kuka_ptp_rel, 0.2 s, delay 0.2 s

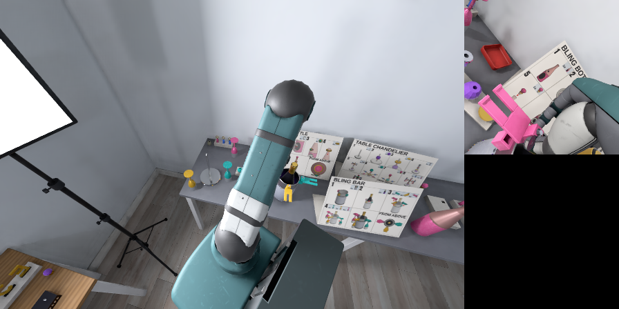R joints 81 33 128 -20 -18, 138 -476 258, -18 -7 -98, 40 -92 0, 5, tips 15 32 124, 16 59 125, 7 45 63. Torso joints 804. Base. Head -52 49. Camera -11 111 993, 41 -52 -75, -78 -62 0

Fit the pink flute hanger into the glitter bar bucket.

PTP_REL {A1 -0.03, A2 0.25, A3 -0.02, A4 -0.23, A5 0.03}
GRIP(0.0)
